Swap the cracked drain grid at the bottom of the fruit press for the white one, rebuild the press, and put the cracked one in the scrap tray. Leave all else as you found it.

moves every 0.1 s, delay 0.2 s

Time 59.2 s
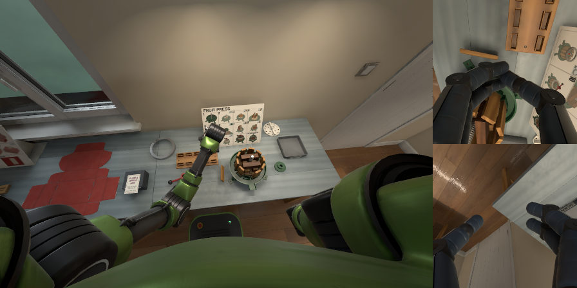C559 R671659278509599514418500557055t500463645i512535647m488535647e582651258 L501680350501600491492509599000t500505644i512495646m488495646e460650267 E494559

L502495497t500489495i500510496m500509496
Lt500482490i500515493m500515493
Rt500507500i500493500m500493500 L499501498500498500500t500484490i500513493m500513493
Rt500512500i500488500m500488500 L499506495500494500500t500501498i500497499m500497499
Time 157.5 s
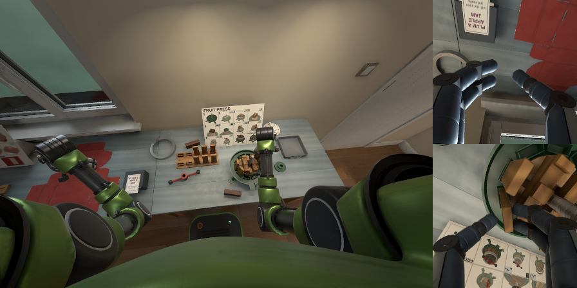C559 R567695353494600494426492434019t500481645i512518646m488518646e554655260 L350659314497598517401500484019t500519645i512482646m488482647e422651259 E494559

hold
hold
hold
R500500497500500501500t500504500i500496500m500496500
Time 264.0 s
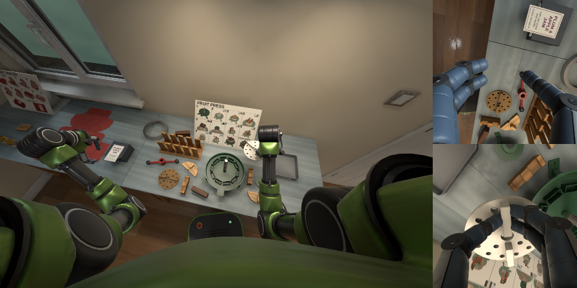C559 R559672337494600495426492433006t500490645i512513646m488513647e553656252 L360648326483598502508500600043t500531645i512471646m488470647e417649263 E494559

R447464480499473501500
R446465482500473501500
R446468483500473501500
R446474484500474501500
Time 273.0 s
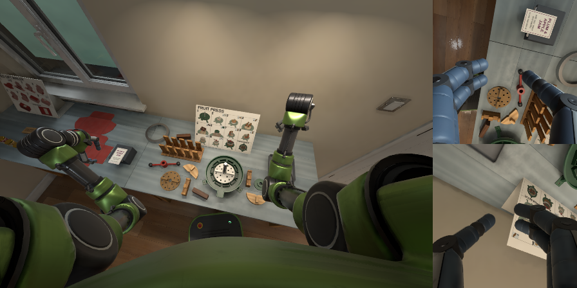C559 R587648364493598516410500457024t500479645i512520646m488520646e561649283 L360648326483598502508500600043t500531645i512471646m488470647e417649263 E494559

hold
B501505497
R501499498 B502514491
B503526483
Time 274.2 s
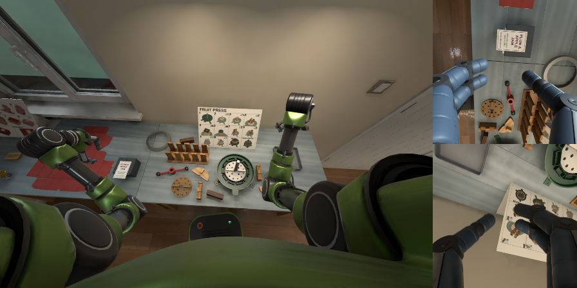C559 R587648364493598516410500457024t500479645i512520646m488520646e561649284 L360648326483598502508500600043t500531645i512471646m488470647e417649263 E494559

B507555463
B506548468
B505540473
B504530480
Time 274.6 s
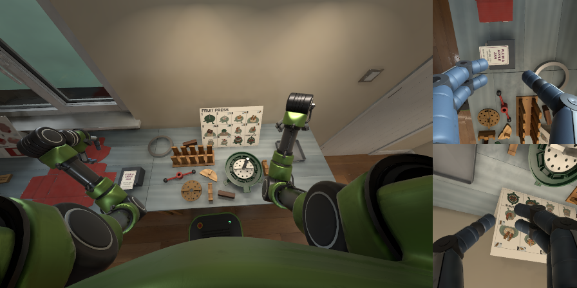C559 R587648364493599516410500457024t500479645i512520646m488520646e562649283 L360649326483599502508500600043t500531645i512471646m488470647e418649263 E494559

B503519487
B501508495
hold
hold
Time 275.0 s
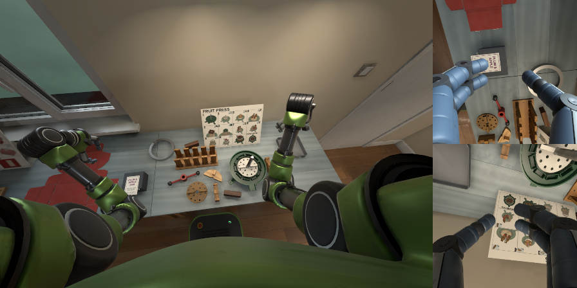C559 R588648364493599516410500457024t500479645i512520646m488520646e563649283 L361648326483599502508500600043t500531645i512471646m488470647e419649263 E494559

hold
hold
hold
hold
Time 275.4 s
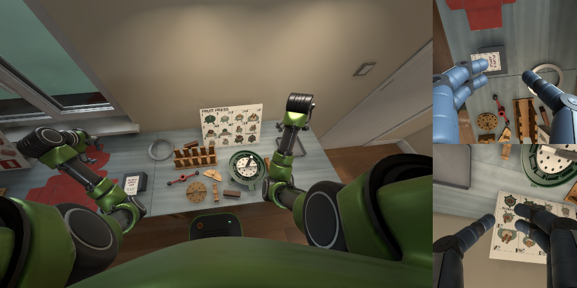C559 R587648364493598516410500457024t500479645i512520646m488520646e560649283 L360648326483598502508500600043t500531645i512471646m488470647e416649263 E494559

hold
hold
hold
R505509491499502500500t500491500i500509500m500509500
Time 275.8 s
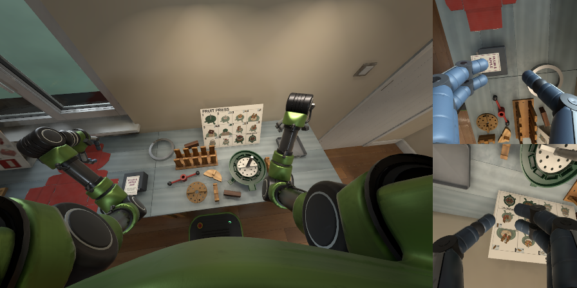C559 R587648364493598516410500457024t500479645i512520646m488520646e561649283 L360648326483599502508500600043t500531645i512471646m488470647e417649263 E494559

R508520482498503500500t500490500i500510500m500510500
R513533470497506500500
R517541461496507500500
R520547455495508501500
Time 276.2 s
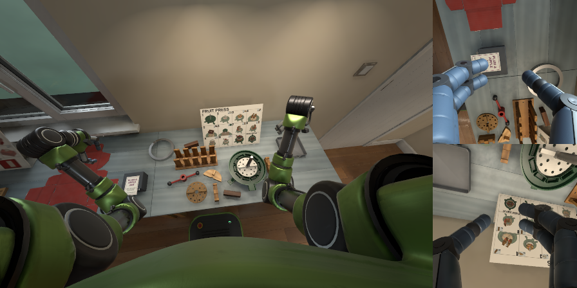C559 R589653360493599514409499460041t500470645i512528646m488528647e561651278 L360648326483598502508500600043t500531645i512471646m488470647e417649263 E494559

R521549452494509501500
R522551452494509501500
R522552453494509500500
R521553454495509501500
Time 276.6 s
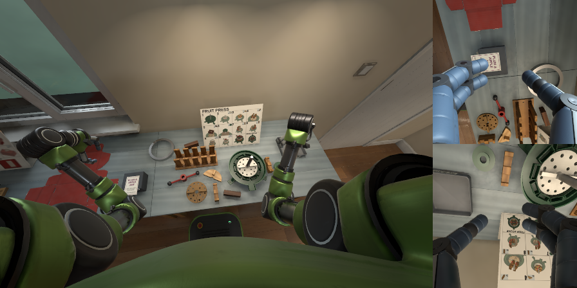C559 R595668346493599509405496468044t500469645i512530646m488530646e558655264 L360648326483599502508500600043t500531645i512471646m488470647e417649263 E494559

R520554454495509501500
R520555455495509501500
R520556456495509501500
R520559459495508501500
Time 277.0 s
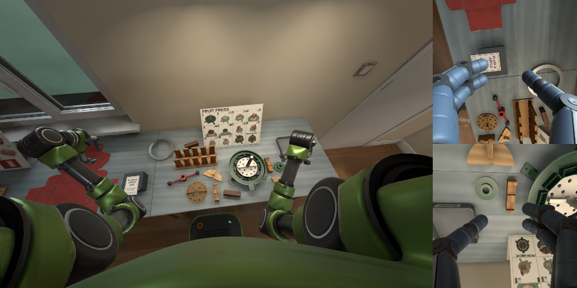C559 R601685332492600504403494478044t500469645i512530646m488530646e554656251 L360648326483599502508500600043t500531645i512471646m488470647e417649263 E494559

R518563463496507501500
R514567468497505500500
R510567475498504500500
R505560483
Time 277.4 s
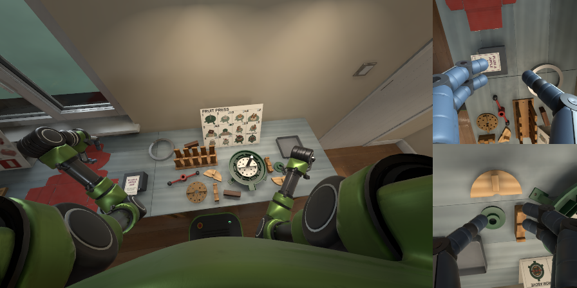C559 R607704320491600500401491486044t500469645i512530646m488530646e550656244 L360648326483599502508500600043t500531645i512471646m488470647e417649263 E494559

R502549490
R500532495
hold
hold
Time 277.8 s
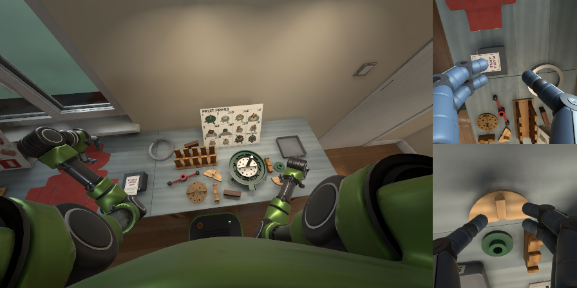C559 R608720316491600499401491488044t500469645i512530646m488530646e549655242 L360648326483599502508500600043t500531645i512471646m488470647e417649263 E494559

hold
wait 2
R502504501t500504500i500496500m500495500
R503508503499501500500
R503512502t500504500i500496500
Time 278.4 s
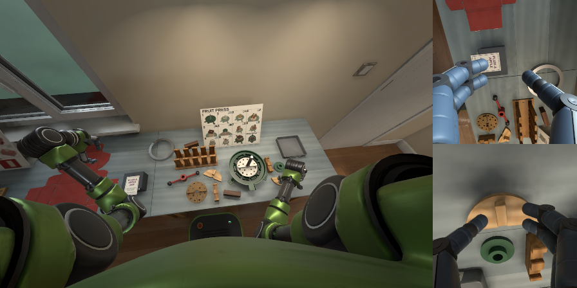C559 R608722316491600499401491488044t500469645i512530646m488530646e549655242 L360648326483598502508500600043t500531645i512471646m488470647e417649263 E494559

R502514501t500504500i500496500m500495500
R501512500t500504500i500496500m500495500
R501510499t500504500i500496500
Rt500504500i500496500m500495500
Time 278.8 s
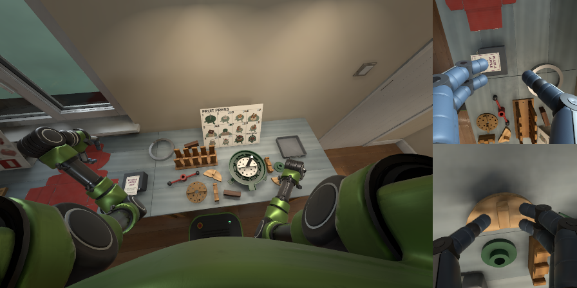C559 R609726317491600498401491489034t500474645i512525646m488524646e550656244 L360648326483598502508500600043t500531645i512471646m488470647e417649263 E494559

Rt500504500i500496500m500495500
Rt500504500i500496500m500495500
Rt500504500i500496500m500495500
Rt500504500i500496500m500495500
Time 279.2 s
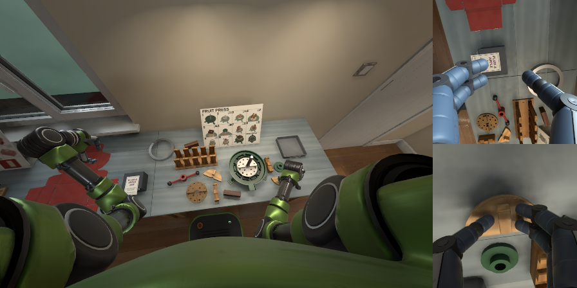C559 R609728317491600498401491489024t500479645i512521646m488518646e550656244 L360648326483598502508500600043t500531645i512471646m488470647e417649263 E494559

Rt500504500i500496500m500495500
Rt500504500i500496500m500495500
Rt500502500i500496500m500501500
R501498500t500499500i500496500
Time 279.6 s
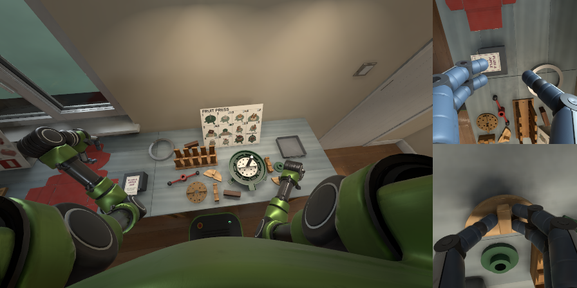C559 R609728317491600498401491489015t500483645i512516646m488514647e550656244 L360648326483598502508500600043t500531645i512471646m488470647e417649263 E494559

R501494500i500496500
R500484500t500506498i500497499m500494498
R499471500t500516493i500491496m500486495
R494457500t500524488i500485493m500480492
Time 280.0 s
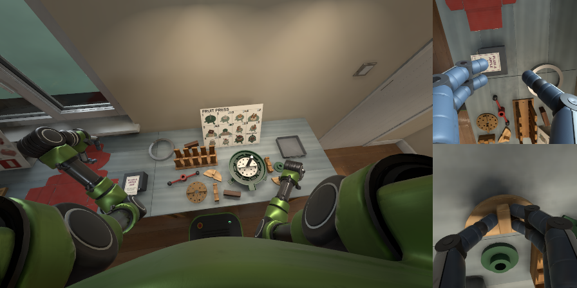C559 R609727317491600498401491489015t500482646i512513647m488515647e550656244 L360648326483598502508500600043t500531645i512471646m488470647e417649263 E494559

R487448500t500524488i500483492m500480492
R472447500
R458452501m500480491
R446462502
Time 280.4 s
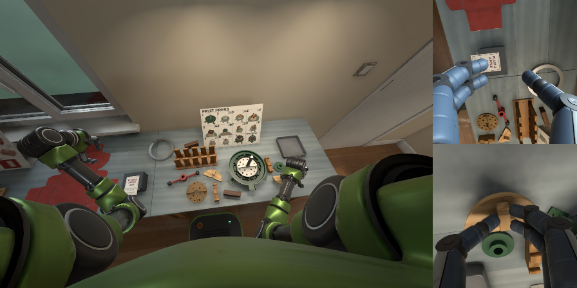C559 R606714317492600499401492489010t500486644i512513646m488513647e549655242 L360648326483598502508500600043t500531645i512471646m488470647e417649263 E494559

R440469502
R436476502
R434480502
R433484502
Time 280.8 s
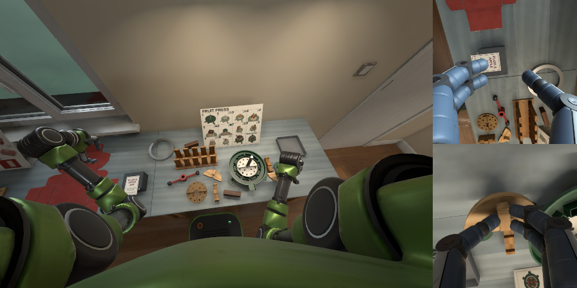C559 R590702318492600499401492489010t500486644i512513646m488513647e549655235 L360648326483598502508500600043t500531645i512471646m488470647e417649263 E494559

R432486503500499501500
R432490506
R435496511
R447505518
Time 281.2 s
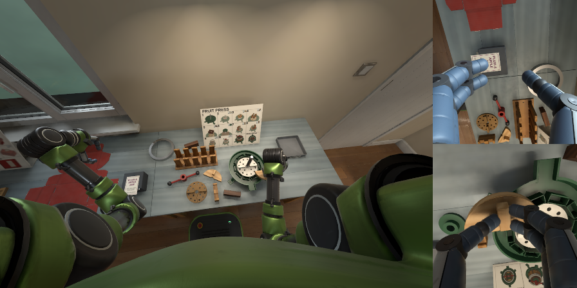C559 R570697319492600499401492489010t500486644i512513646m488513647e553654233 L360648326483598502508500600043t500531645i512471646m488470647e417649263 E494559

R462514523
R478521519
R490523511
R497517504
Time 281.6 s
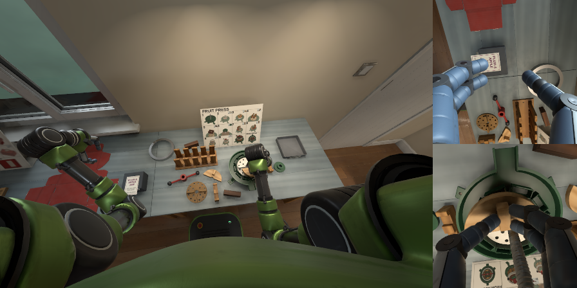C559 R554698325492600498401492488010t500486644i512513646m488513647e555655240 L360648326483598502508500600043t500531645i512471646m488470647e417649263 E494559

Rt500521490i500482491m500479490
hold
hold
R500500499501500500500
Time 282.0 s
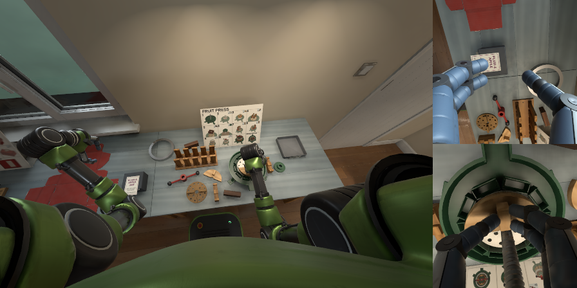C559 R552704327492600498401491488010t500486644i512513646m488513647e555655241 L360648326483598502508500600043t500531645i512471646m488470647e417649263 E494559

hold
hold
hold
R501500501502501502500
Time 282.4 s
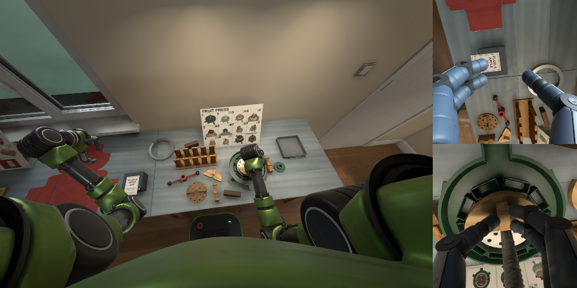C559 R552704327492600499401492488010t500486644i512513646m488513646e555655241 L360648326483599502508500600043t500531645i512471646m488470647e417649263 E494559

R500500502504501504500
R500502502504501504500
R500504501
R501506500
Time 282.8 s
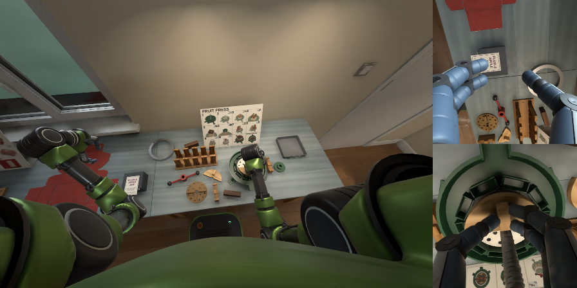C559 R552704327489599502401489489010t500486644i512513646m488513646e555655240 L360648326483599502508500600043t500531645i512471646m488470647e417649263 E494559

R501507500
R501507500
R501506499
R501506499
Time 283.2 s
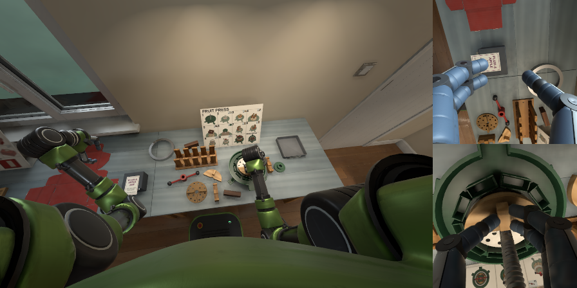C559 R552706328488599503401488489010t500486644i512513646m488513646e555655239 L360648326483599502508500600043t500531645i512471646m488470647e417649263 E494559

R501506499
R501506499
R500506499
hold
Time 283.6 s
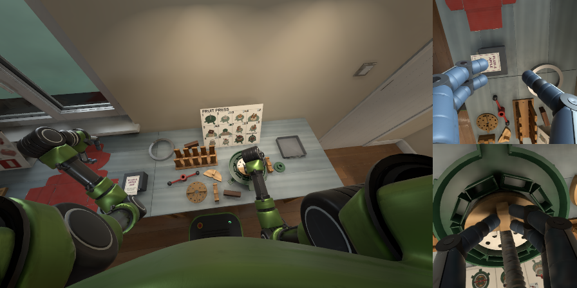C559 R552708328488599503401488489010t500486644i512513646m488513646e555655239 L360648326483599502508500600043t500531645i512471646m488470647e417649263 E494559

R500503499
hold
hold
R501500499
hold
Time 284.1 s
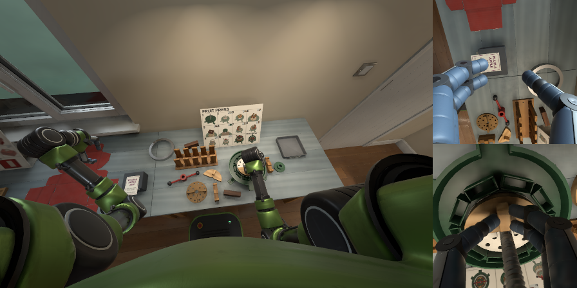C559 R552709328488599503401488489010t500486644i512513646m488513646e555655239 L360648326483599502508500600043t500531645i512471646m488470647e417649263 E494559

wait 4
Rt500512496i500490496m500488495 L512504499500505500500
R500500499t500501500i500499500m500499500 L525511499500510499500
Rt500499500i500501500m500501500 L542519500499516499500
R500500499t500498500i500503500m500502500 L555524501499521498500
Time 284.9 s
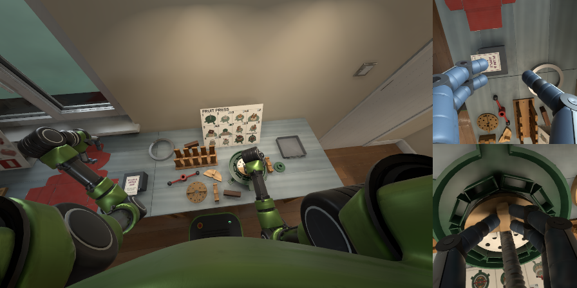C559 R552709328488599503401488489011t500485645i512513646m488513646e555655239 L362649326483599502512500599043t500531645i512471646m488470647e419649262 E494559

R501499499t500497500i500503500m500503500 L562527502498524498500
R501495500t500494500i500507500m500508500 L565528502498525498500
R501485500t500493500m500508500 L565529502498526498500
R501474500t500496500i500505500m500506500 L566529502498526498500
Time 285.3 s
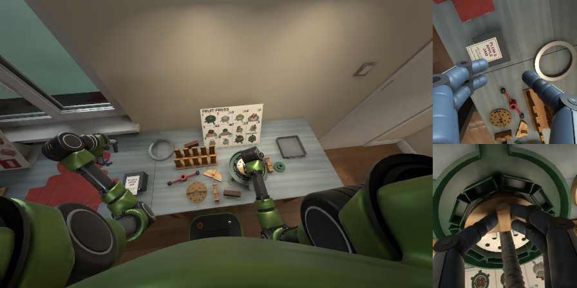C559 R551709328488599503401488489019t500481645i512517646m488517647e555655239 L380657327485599504535501594043t500531645i512471646m488470647e428653256 E494559

R500461499t500498501i500503500 L566530502498526498500
R499452499 L567530502498526498500
R499447500501499500500 L568529501498526498500
R502446501502498501500 L568528500498526498500
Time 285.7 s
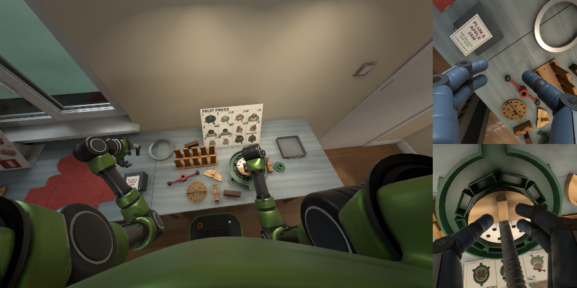C559 R551699328488599503401488489029t500477645i512522646m488523647e555655240 L400667328488599505559503580043t500531645i512471646m488470647e437655249 E494559

R511446505506495501500 L567529500498525499500
R523448509509492500500 L565531501498525499500
R537453516510492499500 L564532502498525499500
R548459521508493498500 L564531503497526499500
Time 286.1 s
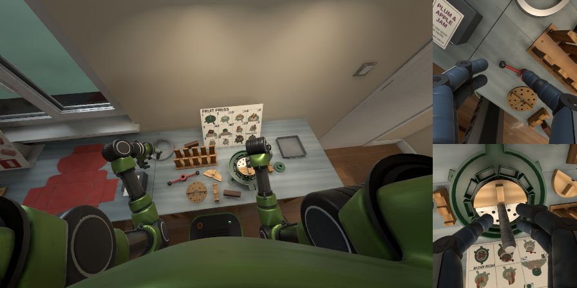C559 R554682329487599507402488484029t500477646i512522646m488523647e554656242 L421676328490599506579504561043t500531645i512471646m488470647e442656242 E494559

R556468526506496498500 L564530504497526499500
R560475528504498497500 L565530504497526499500
R563480528503499496500 L566530503498526499500
R565482526 L566529502498526500500
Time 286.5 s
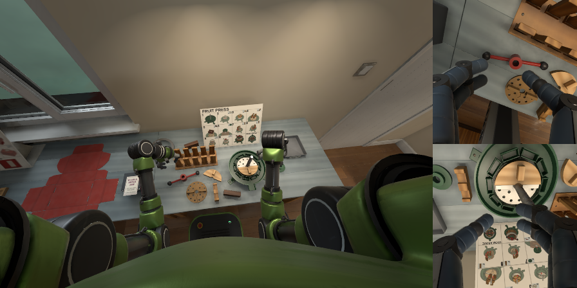C559 R569671337488598514403491477029t500477646i512522646m488523647e553656250 L441686330492600505593506537043t500531645i512471646m488470647e443656240 E494559

R564481526501500496500 L566529501498526500500
R563480527501500496500 L565529501498526500500
R562479528502500495500 L565529501498525500500
R561480528 L566529501498525500500
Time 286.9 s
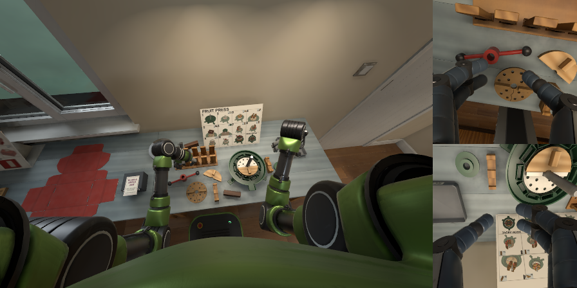C559 R589665346491598515403495477029t500477646i512522646m488523647e557655263 L461695330492600504599507509043t500531645i512471646m488470647e443656242 E494559

R554483524502500496500 L566530501498525501500
R543486518501500497500 L566532501498526501500
R527491511 L563536501498525501500
R514494505 L557540501498522500500
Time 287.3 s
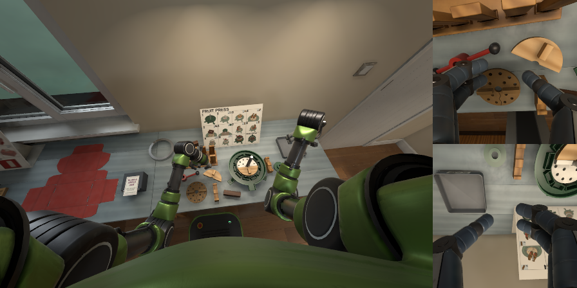C559 R607660354494598516403498477029t500477646i512522646m488523647e564652274 L482705331492600504598509482043t500531645i512471646m488470647e446655248 E494559

L541542501499516500500
L524540501500510499500
L510528500500505499500
L503516500
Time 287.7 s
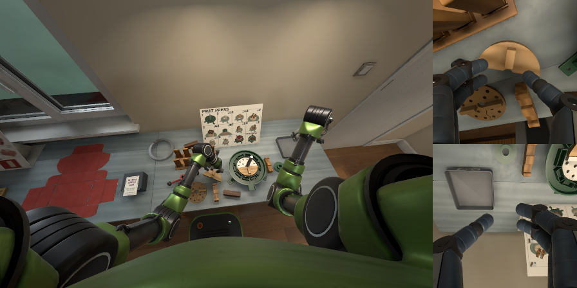C559 R610659355495599517403499477029t500477646i512522646m488523647e565651276 L496718331491600504592510463043t500531645i512471646m488470647e450654256 E494559

hold
hold
hold
hold
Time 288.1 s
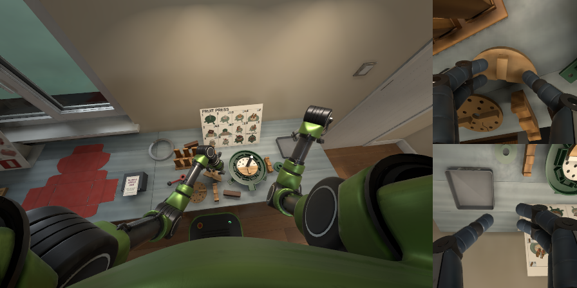C559 R610659355496598517403500477029t500477646i512522646m488523647e565651276 L498722331492600504592509461043t500531645i512471646m488470647e451654257 E494559

hold
hold
R498499498
R497498498 L498499499
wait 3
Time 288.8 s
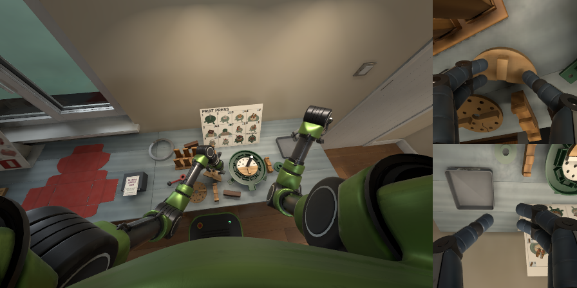C559 R610659355496598517403500477029t500477646i512522646m488523647e565651276 L497722331492600504592509461043t500531645i512471646m488470647e451654257 E494559

hold
L497504499t500495500i500504500m500506499
L495508499
L495513499i500504500m500505500
L496515500t500496500i500504500m500504500
L498513500500500500500t500496500i500504500m500504500
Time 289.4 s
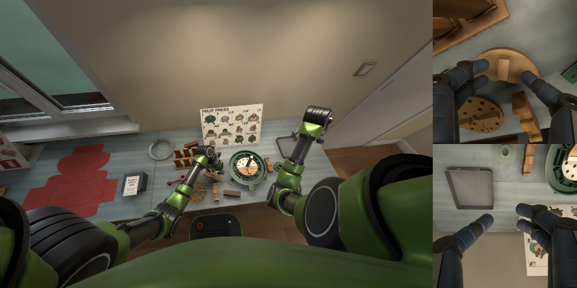C559 R610659355495598517403500477029t500477646i512522646m488523647e565651276 L496723331492600504592509461036t500527645i512474646m488474646e451654257 E494559

L499509499t500496500i500504500m500505500
L499505499t500496500i500504500m500504500
Lt500496500i500504500m500504500
Lt500496500i500504500m500504500
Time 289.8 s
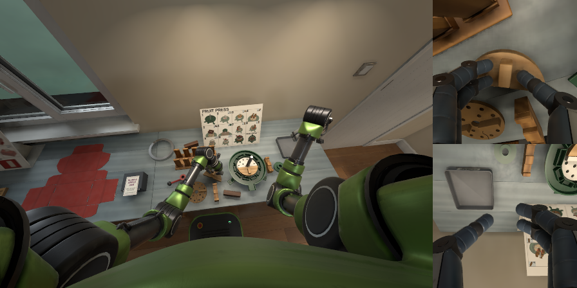C559 R610659355496598517403500477029t500477646i512522646m488523647e565651276 L496727332492600503592509461027t500523645i512478646m488479646e451653258 E494559

Lt500496500i500504500m500504500
Lt500496500i500504500m500504500
Lt500496500i500504500m500504500
Lt500496500i500504500m500504500
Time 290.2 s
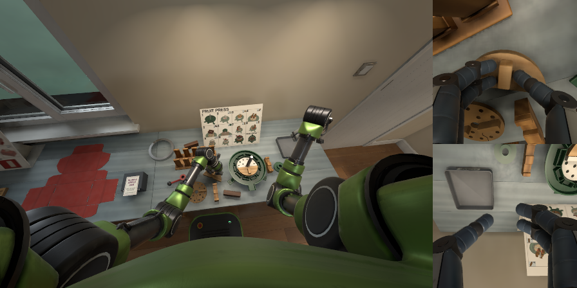C559 R610659355496598517403500477029t500477646i512522646m488523647e565651276 L496728332492600503592509461018t500518645i512482646m488483646e451653258 E494559

R499499499501501500500 Lt500501500i500504500m500504500
R497499502503503501500 L499498499t500501500i500501500m500499500
R496498505505505503500 L499494499t500491496i500506497m500507497
R493497511509509506500 L500483499t500480491i500512495m500513494
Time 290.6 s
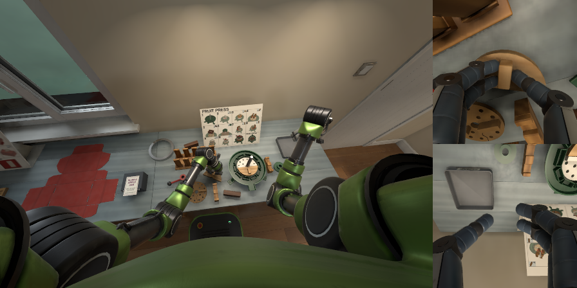C559 R610659355495598517403500477029t500477646i512522646m488523647e565651276 L496728332492600503592509461014t500517646i512486647m488486647e451653258 E494559

R491496515512512508500 L500469500t500474487i500517492m500519491
R490495517514515509500 L501451501t500477488
R490494518515516510500 L503437503500499500500t500478489i500517493
R491493518515516511500 L507429507500497500500
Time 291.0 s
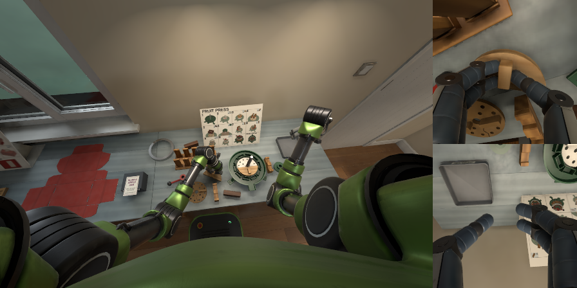C559 R608658359492596527401495486029t500477646i512522646m488523647e565651276 L496722332492600504592509461010t500514644i512486646m488486646e451654257 E494559

R492492518515516511500 L511428513500496500500
R493491518515516511500 L518436524500493500500
R494491518515517512500 L526447535500490500500
R495490518515517512500 L534465546500487500500
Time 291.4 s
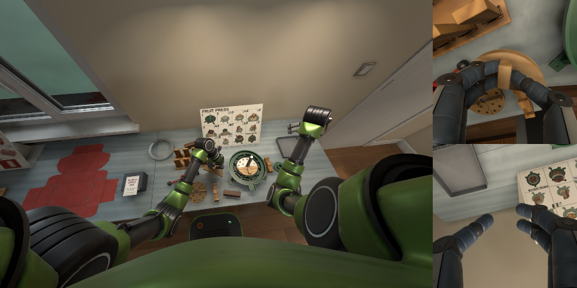C559 R605656366487589543401485502029t500477646i512522646m488523647e565651276 L499701335492600504593509464010t500513644i512486646m488486646e453653261 E494559

R496490517514517512500 L541481551499485500500
R497489516514517512500 L550493549500484500500
R497488515514517512500 L558499541500482500500
R498487514514517513500 L565502528501481500500
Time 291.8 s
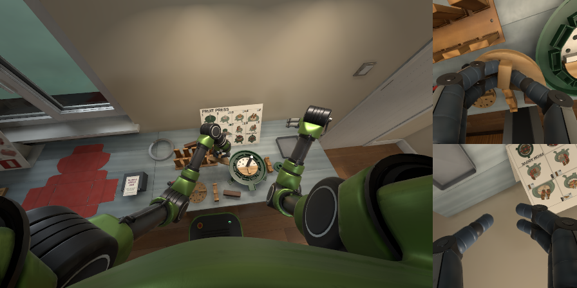C559 R604653372486579559406471516029t500477646i512522646m488523647e565651276 L509691348491600502597509477010t500513644i512486646m488486646e461646276 E494559

R499487513513517513500 L569504515501481500500
R500487513513516513500 L571507499501482499500
R501487512512516513500 L569511487501483499500
R501488512512517513500 L557518476501487499500
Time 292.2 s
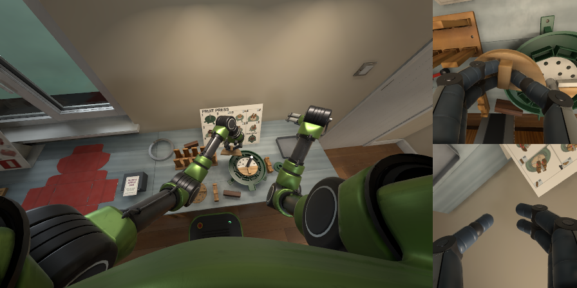C559 R603649377488568572415456528029t500477646i512522646m488523647e565651275 L529692357490600499599510496010t500513644i512486646m488486646e473638285 E494559

R502487511512517513500 L542524470502490499500t500479490i500518492m500519492
R502488510512517513500 L524527475
R502488508511516513500 L511527483501497499500
R501491505508512509500 L503519492
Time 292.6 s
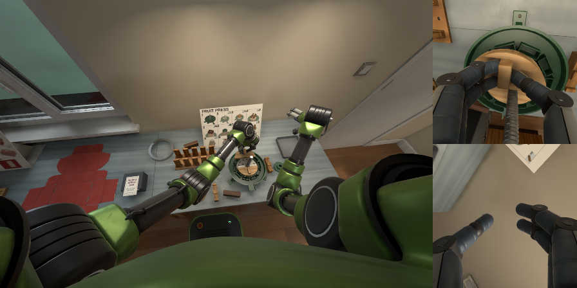C559 R604646381494557582428441536029t500477646i512522646m488523647e565651276 L546697351490600499599510510010t500513644i512486646m488486646e479637282 E494559

L500511496
R500498501502503502500
R500499499
hold
